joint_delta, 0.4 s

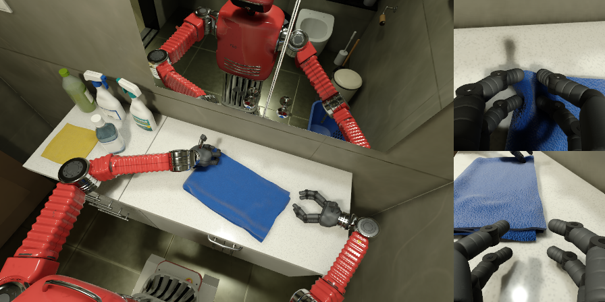R joints 63 50 -21 47 -65 100 -173, 619 -433 43, 24 89 -38, 97 -26 0, 43, tips 18 -30 147, 18 29 147, -18 29 147, -18 -29 146. L joints 94 17 -85 84 -128 61 -27, 715 -39 37, 65 -30 -70, -26 -95 16, 13, tips 18 15 146, 18 -14 146, -18 -16 147, -18 16 147. Torso joints 313. Camera 257 -206 922, 48 11 -87, 32 -95 5

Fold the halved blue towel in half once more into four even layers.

R500500500500500500500501t500500500i500500500m500500500r500500500 L502496496501492505503499t500498500i500501500m500502499r500497500
